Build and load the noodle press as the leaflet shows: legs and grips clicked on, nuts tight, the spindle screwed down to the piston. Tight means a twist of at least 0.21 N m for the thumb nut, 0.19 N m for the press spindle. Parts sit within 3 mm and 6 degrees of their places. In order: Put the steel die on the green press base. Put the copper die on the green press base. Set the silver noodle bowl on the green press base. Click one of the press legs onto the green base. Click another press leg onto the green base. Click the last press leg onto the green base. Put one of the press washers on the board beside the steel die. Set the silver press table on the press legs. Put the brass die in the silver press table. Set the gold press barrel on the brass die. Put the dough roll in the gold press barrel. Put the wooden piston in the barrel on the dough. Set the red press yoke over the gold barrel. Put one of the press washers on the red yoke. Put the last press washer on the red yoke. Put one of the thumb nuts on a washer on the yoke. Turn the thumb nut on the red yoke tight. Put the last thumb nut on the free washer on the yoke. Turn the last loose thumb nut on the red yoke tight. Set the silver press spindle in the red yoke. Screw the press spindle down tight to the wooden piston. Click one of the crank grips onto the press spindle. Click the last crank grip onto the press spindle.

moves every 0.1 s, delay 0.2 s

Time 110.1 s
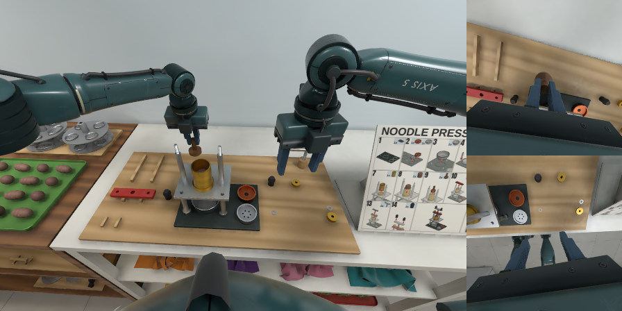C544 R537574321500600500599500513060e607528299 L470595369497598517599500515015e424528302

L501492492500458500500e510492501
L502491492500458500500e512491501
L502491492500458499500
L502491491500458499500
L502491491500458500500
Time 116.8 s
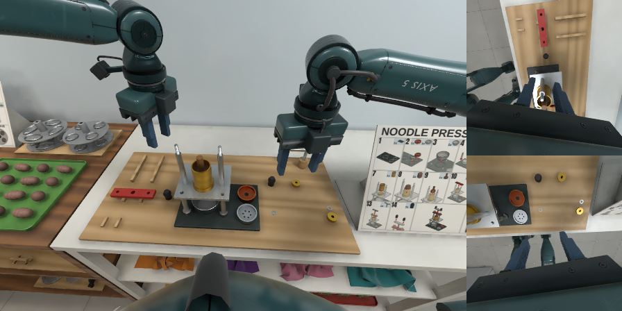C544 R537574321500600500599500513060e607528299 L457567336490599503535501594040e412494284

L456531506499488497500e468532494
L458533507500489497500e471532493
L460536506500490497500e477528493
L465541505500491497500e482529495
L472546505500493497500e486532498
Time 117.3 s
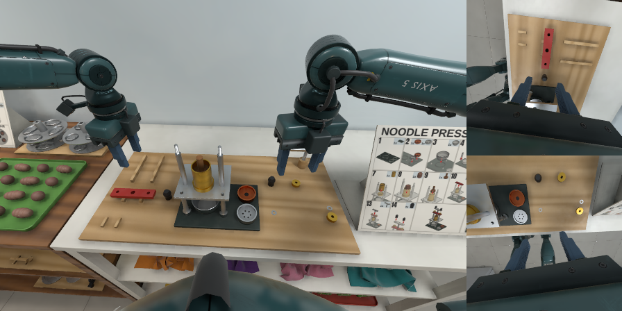C544 R537574321500600500599500513060e608528299 L434585340496600500514501599048e395509280

L481551503500495498500
L488551502500497499500
L494545501
L499534500
L501518500
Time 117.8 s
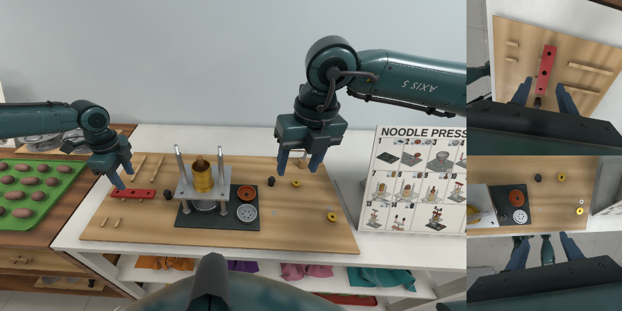C544 R537574320500600500599500513060e608528299 L421613341500600499504501600048e389528281

hold
hold
hold
L500500500
L500502500
L500509500
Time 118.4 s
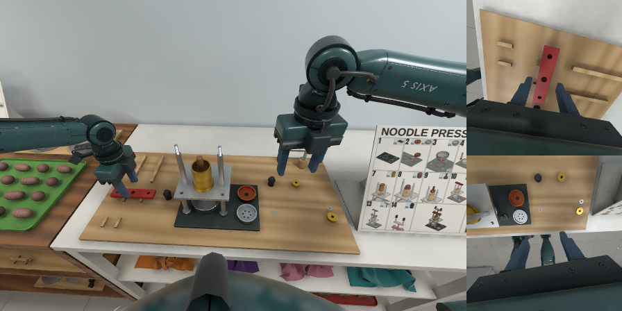C544 R537574320500600500599500513060e608528299 L422618341500600499504501600048e390530282

L500515500500499500500
L500517500
L500515500e501512502
L500509500e498510498
L499503500
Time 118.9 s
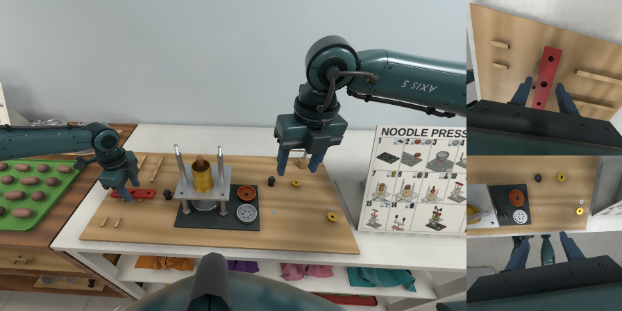C544 R537574320500600500599500513060e607528299 L422625341500600499504501600048e391534283

hold
L500499500500500500474
L500500500
hold
hold
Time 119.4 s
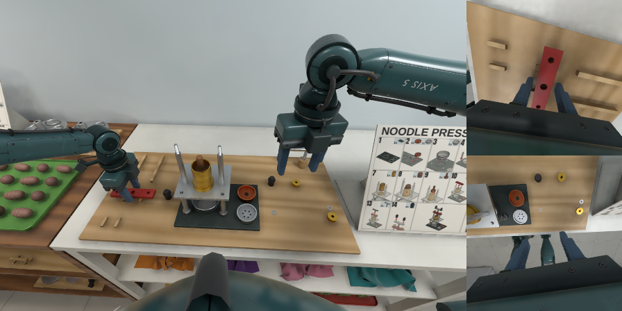C544 R537574321500600500599500513060e607528299 L421625341500600499504501600035e390535283

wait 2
L500499500
L500494500500500500490
L500488500
L501484500
L500485500
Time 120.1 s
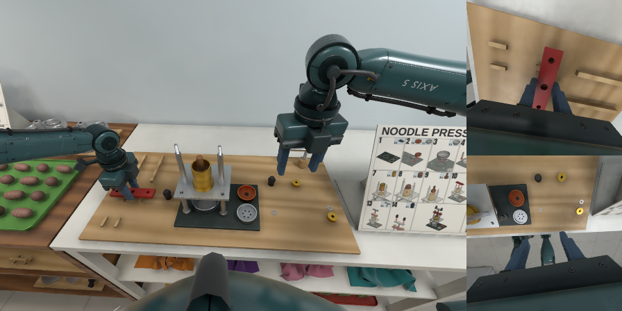C544 R537574320500600500599500513060e608528299 L421623341500600499504501600030e390534282

L500491500
hold
hold
L512486502
L525473504
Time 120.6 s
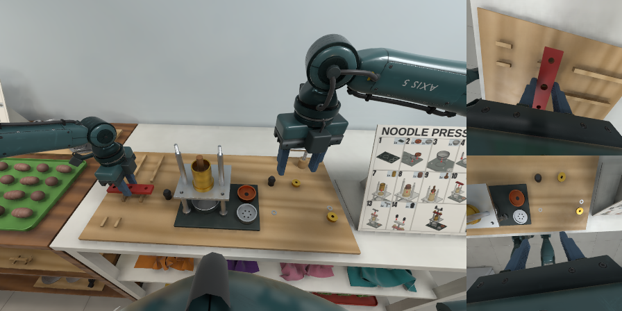C544 R537574320500600500599500513060e607528299 L421619341500600499503501600030e389532281

L534465506e513481510
L536464506e516481512
L537463506e518481512
L537462506
L537462506
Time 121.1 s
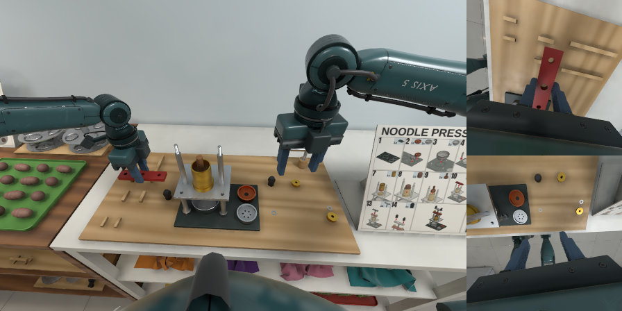C544 R537574320500600500599500513060e607528299 L438602344500600499503501600030e396524287

L537462506501501500500
L537463505
L537462506500500500500
L537463506e529482510
L537463506e531481509
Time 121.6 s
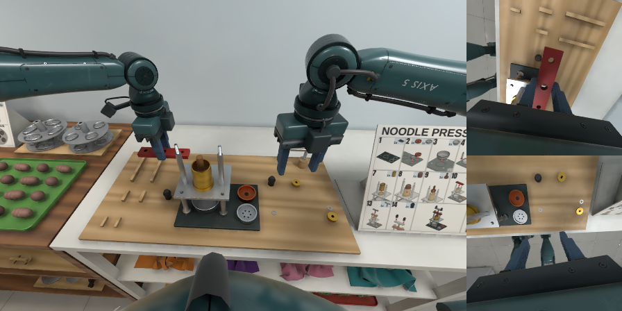C544 R537574320500600500599500513060e607528299 L458582347500600500504500600030e408515293

L537462506
L536463502
L532469489
L526476474
L514489460e491484490
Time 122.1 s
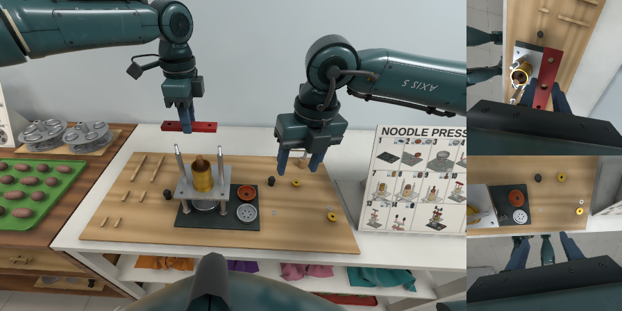C544 R537574320500600500599500513060e607528299 L478563348500600499504501600030e423507296

L503500453500500500500e481487487
L498506459e480493488
L498507470e486497492
L499505485
R500500500 L499502495
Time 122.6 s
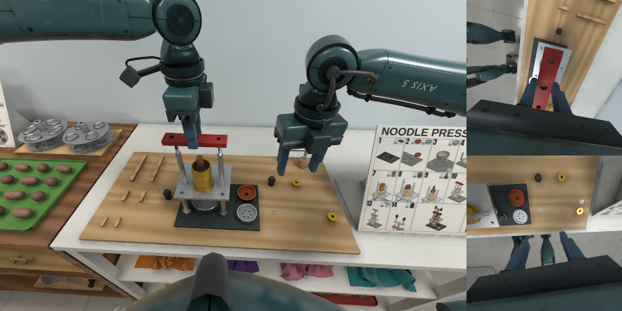C544 R537574320500600500599500513060e608528299 L482562328500600500504500600030e416501291

hold
hold
L501501511
L501502521501500500500
L501503518
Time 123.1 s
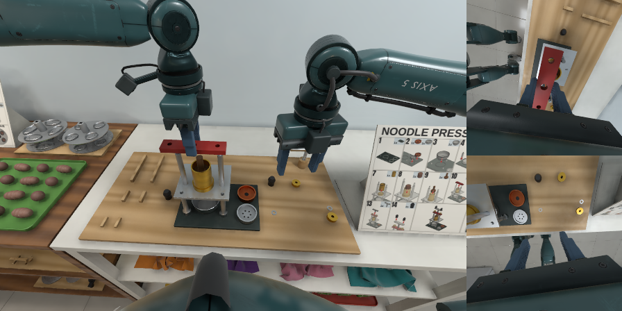C544 R537574321500600500599500513060e608528299 L481563328500600500504500600030e416502291

L501502509
L500503502
L500505500
L500509500
L500512500
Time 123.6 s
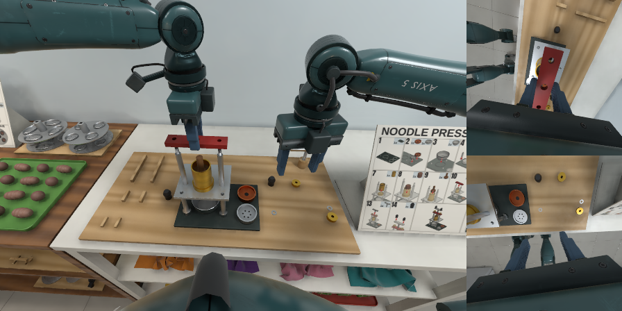C544 R537574320500600500599500513060e607528299 L482565333500600500504500600030e418504293

L500515500
L500515500
L500509500
hold
hold
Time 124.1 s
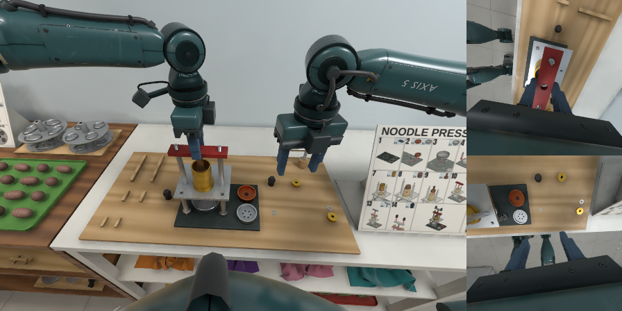C544 R537574320500600500599500513060e607528299 L482573333500600500504500600030e418507294

L500501500500500500514
L500501500500500500512
hold
hold
hold
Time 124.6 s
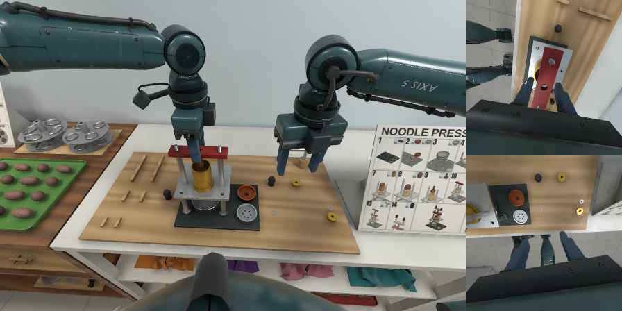C544 R537574320500600500599500513060e607528299 L482573333500600501504499600042e418507294

hold
R512514504500509500470 L497482498500503500500
R525528507500519500500 L492465496500507500500e493484490
R533537508500524500500 L478467491500519500500e479487484
R536539509501526500500 L464481484500532500500e464498480
R536540510500527500500 L454497480500540500500e456510478
R536540510500527500500 L452508479500542501500e455516476
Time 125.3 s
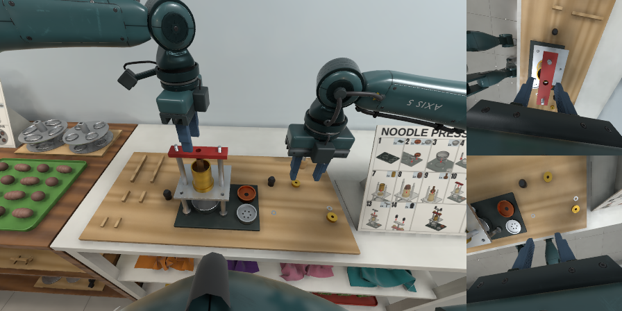C544 R547586324500600500599500485033e616535291 L475562330500600501524499597042e409504288

R537541510501527500500 L453513479499543501500e457518473
R537541510501527500500 L453514479499543501500
R536540510500527500500 L452514478499542501500
R534539509500525500500 L454514479500540501500
R527535507501519499500 L465517484500531501500
